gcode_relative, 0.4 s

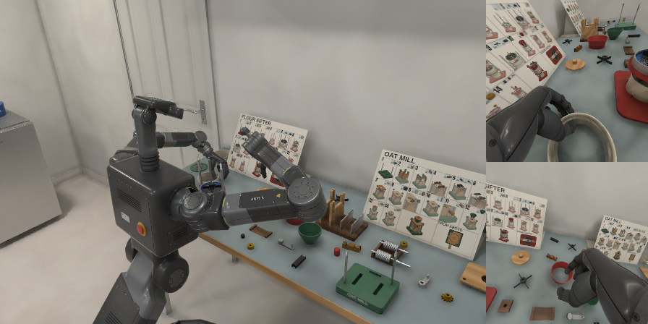R 417 -163 262, 9 33 -94, 97 -26 0, 18, tips 15 24 124, 15 70 126, 6 43 74, -10 40 66, -21 39 59. L 535 284 30, -36 -30 -88, -64 77 0, 15, tips 15 -31 124, 24 -59 126, 6 -62 126, -10 -40 66, -22 -39 60. Base. Camera -560 -1044 991, 61 64 -46, 70 -71 -6

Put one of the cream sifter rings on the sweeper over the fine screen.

T1 G91 G1 X0.0 Y0.0 Z0.0 A0.0 B0.0 C0.0 S17.9
T2 G91 G1 X0.0 Y0.0 Z0.0 A0.0 B0.0 C0.0 S1.1
T2 M100 (thumb) 0.1 -3.9 0.1
T2 M100 (index) 0.1 5.4 0.1
T2 M100 (middle) 0.0 7.4 0.1
